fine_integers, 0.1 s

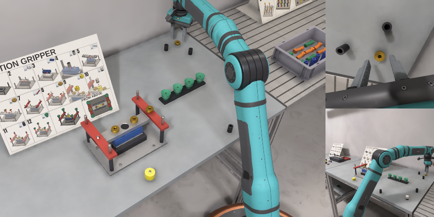R 902 -260 48, 0 0 -100, 88 48 0, 44. Base. Camera -172 696 1031, 54 -45 -72, -60 -80 4
90199,-25976,4827,15995,27033,23,4372,0,0,0

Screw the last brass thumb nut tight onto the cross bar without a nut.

90144,-25801,3269,15999,27033,26,4372,-1,-1,1
